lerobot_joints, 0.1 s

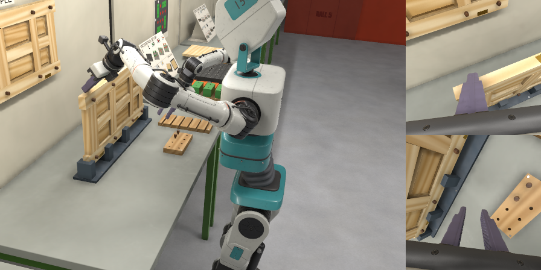R joints 94 62 -90 133 73 -70 -41, 442 -172 164, 44 23 -87, -79 -36 -49, 32. L joints 124 38 -105 91 87 -59 -137, 644 144 367, 69 -19 -70, -27 -96 0, 0. Torso joints 395. Base. Camera -90 1496 939, 18 -88 -45, -97 -23 6
{"right_j1.pos": 93.8, "right_j2.pos": 62.2, "right_j3.pos": -90.0, "right_j4.pos": 132.9, "right_j5.pos": 72.5, "right_j6.pos": -70.3, "right_j7.pos": -40.6, "right_grip.pos": 25, "left_j1.pos": 123.7, "left_j2.pos": 37.7, "left_j3.pos": -105.2, "left_j4.pos": 91.2, "left_j5.pos": 87.2, "left_j6.pos": -59.3, "left_j7.pos": -137.5, "left_grip.pos": 0, "t1.pos": 395.2, "forward.pos": 0.0, "left.pos": 0.0, "turn_left.pos": 0.0}

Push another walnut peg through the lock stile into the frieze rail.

{"right_j1.pos": 90.6, "right_j2.pos": 64.6, "right_j3.pos": -89.7, "right_j4.pos": 128.5, "right_j5.pos": 80.7, "right_j6.pos": -69.9, "right_j7.pos": -40.8, "right_grip.pos": 25, "left_j1.pos": 123.3, "left_j2.pos": 37.5, "left_j3.pos": -105.6, "left_j4.pos": 91.2, "left_j5.pos": 87.2, "left_j6.pos": -59.4, "left_j7.pos": -137.3, "left_grip.pos": 0, "t1.pos": 397.1, "forward.pos": 0.2, "left.pos": 0.0, "turn_left.pos": 0.0}
